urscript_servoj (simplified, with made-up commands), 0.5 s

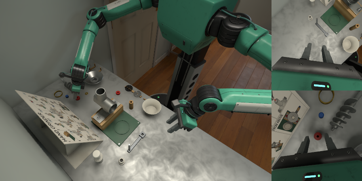R joints 71 27 -98 70 -122 65 -96, 732 -220 60, 29 -17 -94, -50 -87 0, 48. L joints 73 85 -84 129 -107 56 9, 484 357 263, 40 -23 -89, -62 -78 -8, 33. Torso joints 819. Base. Camera 786 509 864, -38 -51 -77, -81 58 2
right: servoj([1.2371, 0.4792, -1.7124, 1.2173, -2.1357, 1.1323, -1.6745])
right: rq_move(144)
left: servoj([1.2693, 1.4824, -1.4739, 2.2565, -1.8742, 0.9709, 0.1557])
left: rq_move(178)
set_torso([0.819])
set_base([0.000, 0.000, 0.0000])

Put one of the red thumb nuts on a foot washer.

right: servoj([1.1931, 0.4530, -1.7238, 1.1524, -2.1540, 1.0792, -1.6799])
